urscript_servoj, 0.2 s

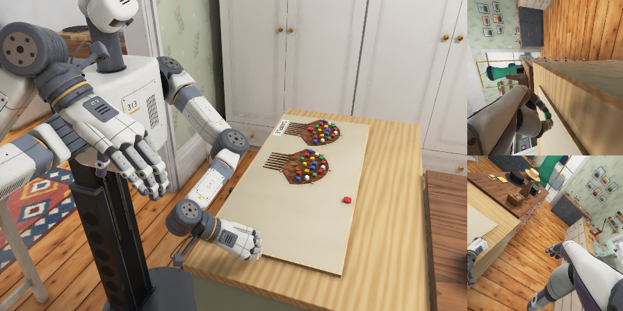R joints 121 83 -70 113 -85 103 -149, 400 -401 442, 0 0 -100, 100 0 0, 96, tips 15 -12 123, 21 106 124, 4 106 125, -13 107 122, -28 104 102. L joints 58 -16 -90 74 3 -111 42, 500 -117 48, 25 70 -66, -94 34 0, 3, tips 15 -35 124, 15 -61 126, 6 -44 69, -10 -40 61, -21 -40 55. Torso joints 722. Base. Camera 738 -768 759, -34 78 -52, 92 38 -4
servoj([2.1075, 1.4407, -1.2157, 1.9787, -1.4844, 1.8031, -2.5946]) # right
rq_move(0) # right
set_thumb([0.015, -0.012, 0.123]) # right
set_index([0.021, 0.106, 0.124]) # right
set_middle([0.004, 0.106, 0.125]) # right
set_ring([-0.013, 0.107, 0.122]) # right
set_little([-0.028, 0.104, 0.102]) # right
servoj([1.0090, -0.2825, -1.5780, 1.2915, 0.0510, -1.9379, 0.7391]) # left
rq_move(248) # left
set_thumb([0.015, -0.035, 0.124]) # left
set_index([0.015, -0.061, 0.126]) # left
set_middle([0.006, -0.044, 0.069]) # left
set_ring([-0.010, -0.040, 0.061]) # left
set_little([-0.021, -0.040, 0.055]) # left
set_torso([0.722])
set_base([0.000, 0.000, 0.0000])

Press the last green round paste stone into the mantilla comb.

servoj([2.1072, 1.4396, -1.2160, 1.9796, -1.4849, 1.8030, -2.5931]) # right
servoj([1.0195, -0.2038, -1.4917, 1.4334, 0.0888, -1.9439, 0.7509]) # left
rq_move(255) # left
set_thumb([0.016, -0.041, 0.123]) # left
set_index([0.016, -0.055, 0.124]) # left
set_middle([0.006, -0.044, 0.066]) # left
set_ring([-0.010, -0.041, 0.059]) # left
set_little([-0.021, -0.041, 0.053]) # left
set_base([0.000, 0.000, 0.0001])
